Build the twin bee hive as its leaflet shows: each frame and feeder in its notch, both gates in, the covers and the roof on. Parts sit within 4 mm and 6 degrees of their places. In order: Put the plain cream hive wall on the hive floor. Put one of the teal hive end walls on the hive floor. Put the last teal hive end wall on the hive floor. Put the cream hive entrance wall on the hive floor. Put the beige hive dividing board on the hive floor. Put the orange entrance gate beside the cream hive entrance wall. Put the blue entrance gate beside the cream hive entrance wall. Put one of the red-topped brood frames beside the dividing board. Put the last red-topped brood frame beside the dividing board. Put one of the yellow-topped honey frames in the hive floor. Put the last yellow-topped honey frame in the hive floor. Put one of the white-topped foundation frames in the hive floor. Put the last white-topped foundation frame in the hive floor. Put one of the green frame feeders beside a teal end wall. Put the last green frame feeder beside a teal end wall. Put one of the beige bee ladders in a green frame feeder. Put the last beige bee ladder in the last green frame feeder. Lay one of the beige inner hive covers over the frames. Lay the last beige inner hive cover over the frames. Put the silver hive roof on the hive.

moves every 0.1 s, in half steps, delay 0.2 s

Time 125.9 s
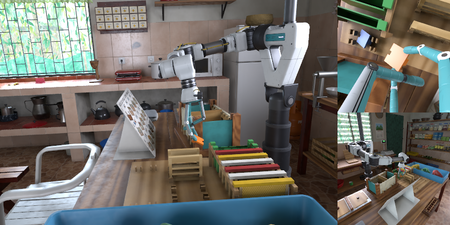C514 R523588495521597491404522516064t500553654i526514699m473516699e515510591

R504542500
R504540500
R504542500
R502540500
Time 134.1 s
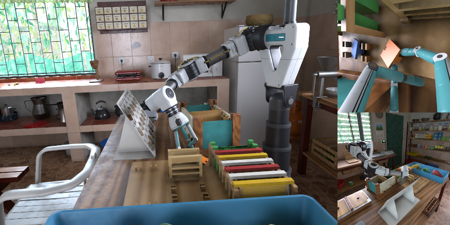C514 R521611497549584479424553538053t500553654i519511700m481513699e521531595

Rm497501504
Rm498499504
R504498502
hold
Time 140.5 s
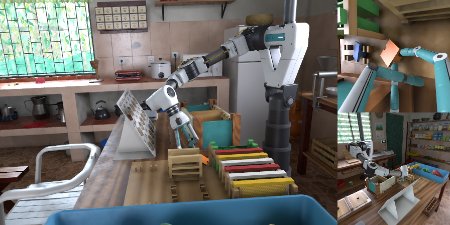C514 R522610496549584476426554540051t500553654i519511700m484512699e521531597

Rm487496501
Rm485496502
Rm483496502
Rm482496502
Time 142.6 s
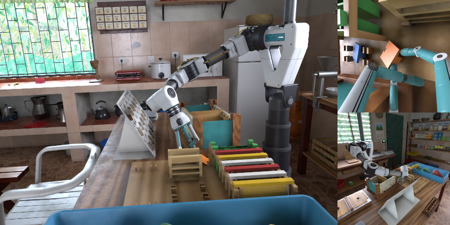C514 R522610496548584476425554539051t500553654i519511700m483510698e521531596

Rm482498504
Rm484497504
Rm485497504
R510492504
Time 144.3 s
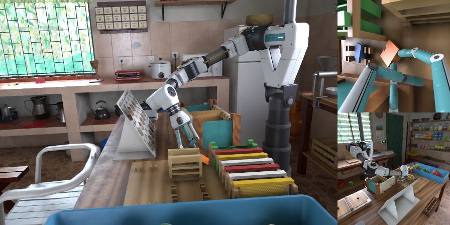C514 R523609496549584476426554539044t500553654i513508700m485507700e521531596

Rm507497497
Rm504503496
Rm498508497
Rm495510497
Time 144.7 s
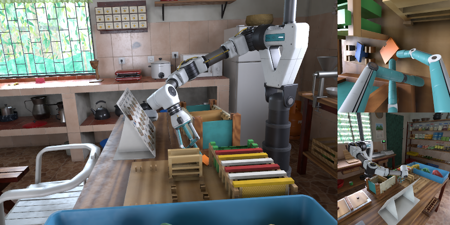C514 R523609496548584476426554540038t500553654i511507700m491502701e520531597

Rm495504500
Rm498498501
Ri501499499m499492503
Rm501487502
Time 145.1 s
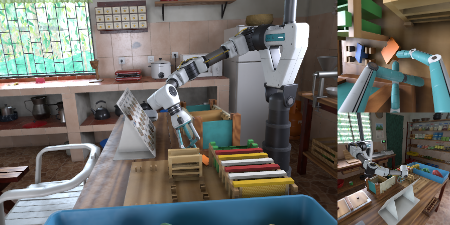C514 R523609496548584476426554540042t500553654i511507700m489511697e520531597

Rm501487502
Rm500491501
Ri500501501m499498500
Ri497500501m501504497
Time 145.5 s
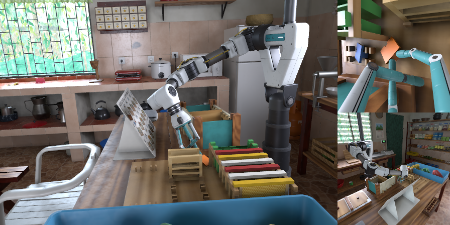C514 R523609496548584476426554540039t500553654i512506699m489501701e520531597

Rm500510497
Ri498499500m500514497
Ri499498499m500508498
Ri500497499m500498500
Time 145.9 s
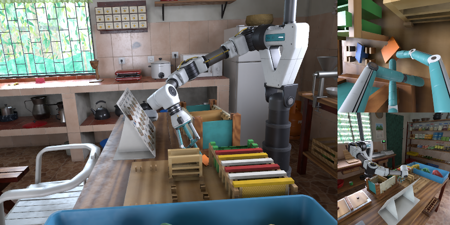C514 R523609496548584476426554540038t500553654i510507700m491505699e520531597

Rm500493502
Ri501498500
Ri501500501m501497501
Ri502501502
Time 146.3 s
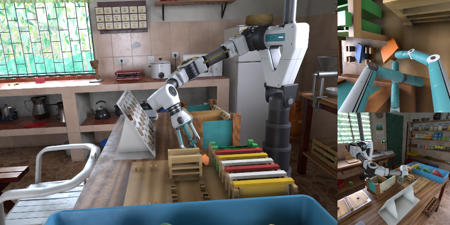C514 R523609496548584476426554540038t500553654i509504699m490509698e520531597

Ri502503502
Ri501503502
Ri500502500
Ri499499499
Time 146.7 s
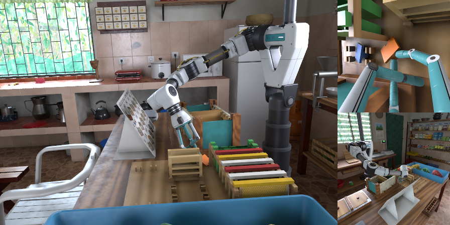C514 R523609496548584476426554540038t500553654i510506700m491506699e520531597

Ri498496497
Ri499497498
Ri500499500
hold
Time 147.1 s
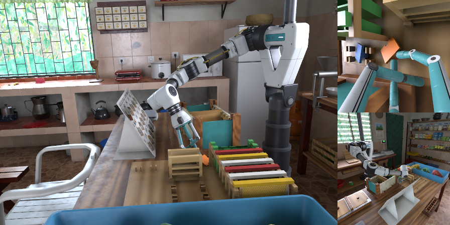C514 R523609496548584476426554540037t500553654i509506700m491506699e520531597

Ri510506501m490505500
Ri512506499
Ri512506499m487506500
R504498502i505503500m484505500
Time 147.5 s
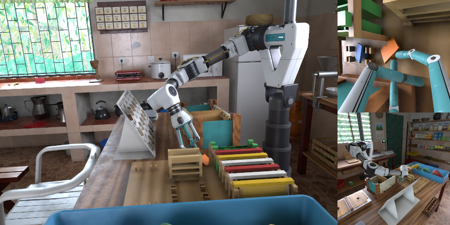C514 R523609496548584476426554540040t500553654i511507700m489507699e520531597

Ri500500501m482504501
Ri497499501m480503502
Rm479500503
Rm481497503
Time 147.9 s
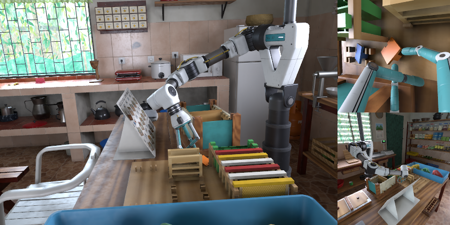C514 R523609495548584476426554540054t500553654i522512699m482513698e520530596

Rm483494503
Rm486492502
Rm490490500
Rm493490498
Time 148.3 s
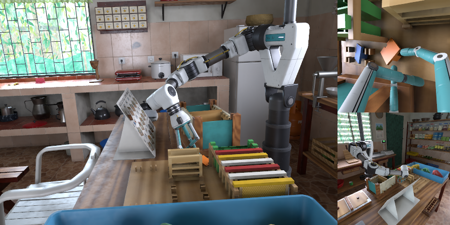C514 R522609495548584476425554539055t500553654i519511700m477513701e520530596

Rm495490497
Rm495492496
Rm494494497
R504490504m490497500
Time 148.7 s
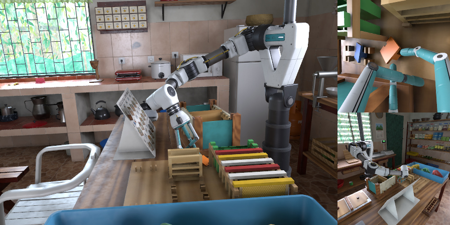C514 R522609496548584476425554539051t500553654i519511700m482509699e520530596

R494478512m486501503
R486466516m485502504
R478462520m486503504
R482468518m488503504
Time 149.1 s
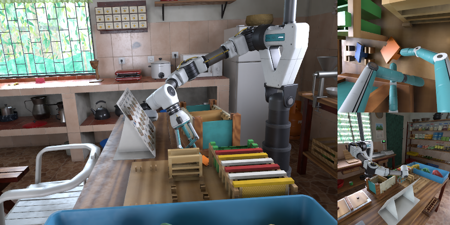C514 R522608496549584476426554539050t500553654i519511700m483508697e520530597

R488478512m491503503
Rm502501501
Rm512499497
hold
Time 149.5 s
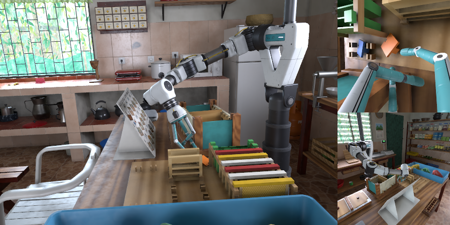C514 R519603499548584476426554540059t500553654i519511700m471513702e519528599

Rm507499498
hold
R508504496500504500500
R516516490500510500500
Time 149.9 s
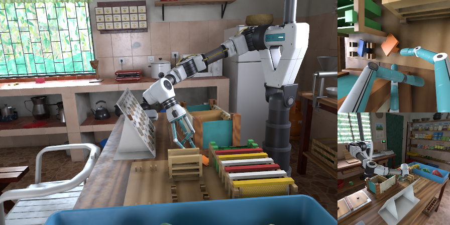C514 R518603499548584476426554540052t500553654i519511700m483512700e519527599

R526528485500514500500
R530538481500518500500
R530540481500516500500
R528538485500512500500
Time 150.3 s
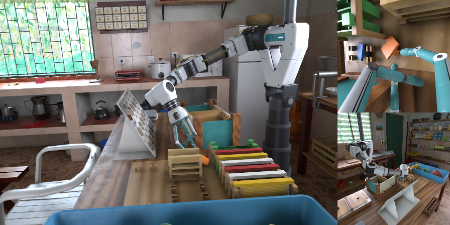C514 R520605497547584473428554544051t500553654i519511700m483512700e519529600

R524528489
R520518494
hold
hold
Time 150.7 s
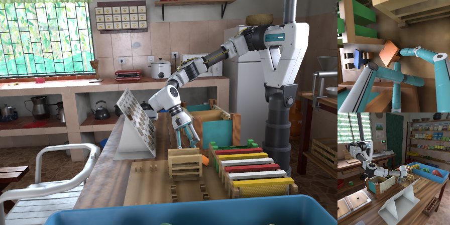C514 R523611495545584471431554548050t500553654i519511700m490516699e521532599

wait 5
R512500500
R514496500
hold
R512496500
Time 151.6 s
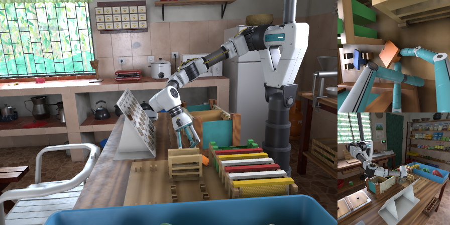C514 R523611495546584472430554548050t500553654i519511700m491516699e521532598

hold
hold
R512494500
R512490500
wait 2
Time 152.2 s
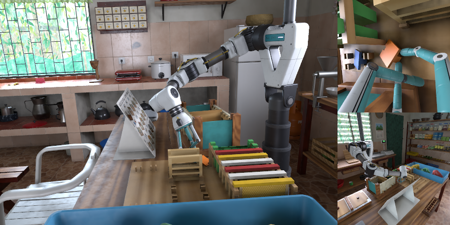C514 R523611494546584471430554547051t500553654i519511700m491518699e521532599

hold
R510494500
hold
hold
hold
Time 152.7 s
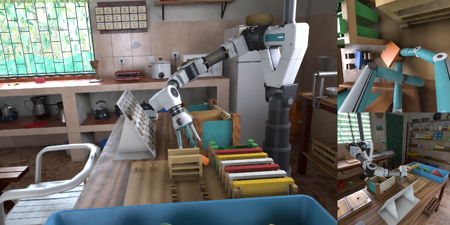C514 R523610494546584471430554547051t500553654i519511700m491518698e521532599

R510490500
R512486500
hold
hold
hold
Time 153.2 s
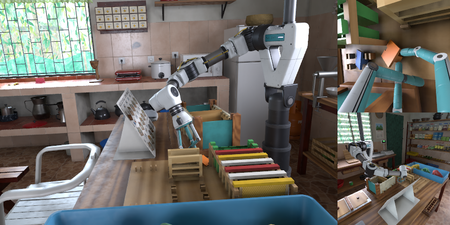C514 R524609494546584471430554547051t500553654i519511700m492518698e521532600

hold
Ri492495500m497484501
Rm499481502
Rm500481502
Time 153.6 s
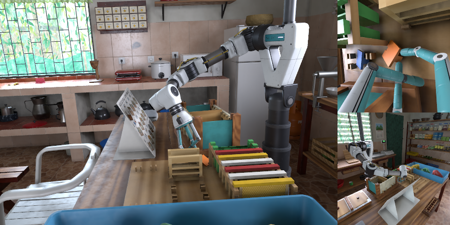C514 R524609494546584471430555547050t500553654i519511700m492518699e521532600

Ri494496498m498482500
Ri492495497m496483497
Ri490495497m493485496
Ri488496497m488488497
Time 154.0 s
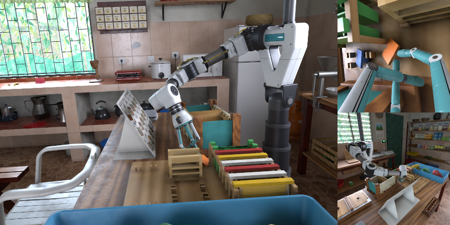C514 R523609495546584471431554547041t500553654i514507700m493510702e520531600

Ri488499497m486489496
Ri489501497m486489496
hold
hold
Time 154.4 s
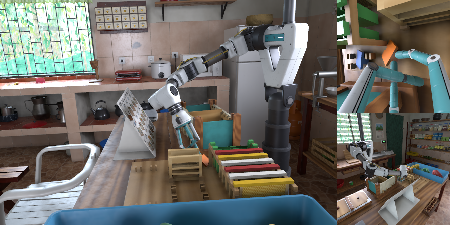C514 R523609494546584471430554547039t500553654i508505698m487507698e520531599

hold
hold
R512476504
R512450506e488474520
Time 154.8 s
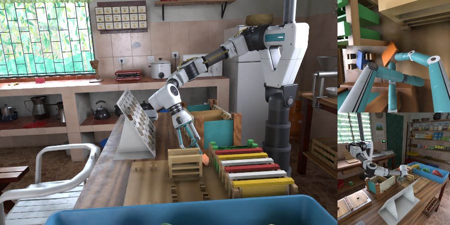C514 R523609494546584471430554547039t500553654i505506697m484505697e520531599

R510410504
R508380504i511500503m511502502
R508358502i512501503m514505502
R504502500500500500500i507501502m515507502
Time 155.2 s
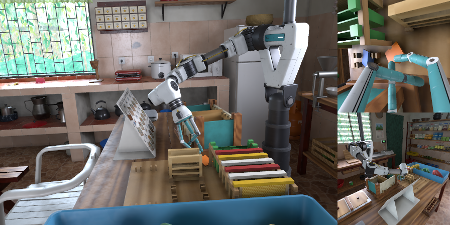C514 R523601494546584471430554547035t500553654i501506697m487503695e519528600

Rm500503502
Rm491499502
Rm490497501
Rm494498500
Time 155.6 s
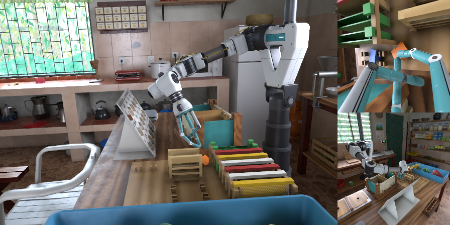C514 R524598495546584471431555547038t500553654i512507700m497509699e518525601

R504500500
R502498490502500506500
R500496480506500510500
R507494472512500520500
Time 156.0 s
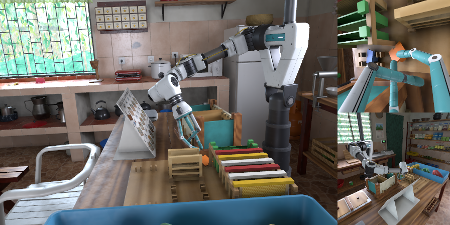C514 R524599494546584471431555547040t500553654i512507700m489506700e518527601

R515496474517502526500
R524498483521502532500
R534502495523504537500
R538502503523502541500
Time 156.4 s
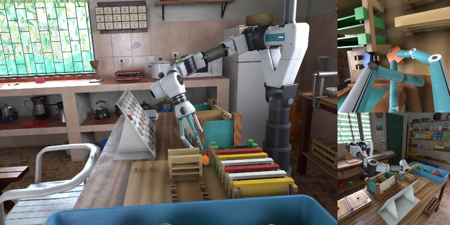C514 R524599491537590476426544550040t500553654i512507700m489507700e518523596

R542504507523502541500
R540506509523502539500
R538506507523502537500
R532504507519502530500
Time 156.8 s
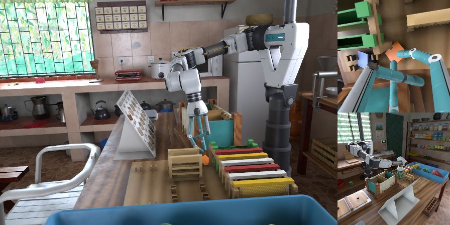C514 R528601492517598487420521555040t500553654i512507700m489507700e517516590

R524500505515502524500
R516500504
hold
hold
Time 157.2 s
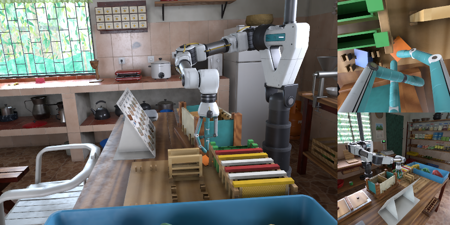C514 R532602494501600497418503558040t500553654i512507700m489507700e517510582

hold
hold
Ri505503500m494503500
Ri514508501m488507500
Ri515509501
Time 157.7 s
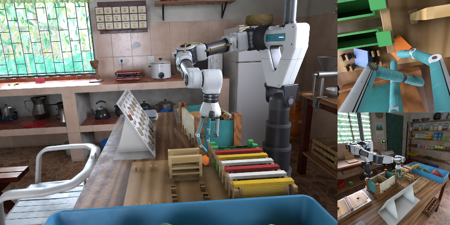C514 R532602494499600499418500558041t500553654i512507700m489507700e518509580

Ri515509501
Ri515509500
Ri515508499
Ri511507499
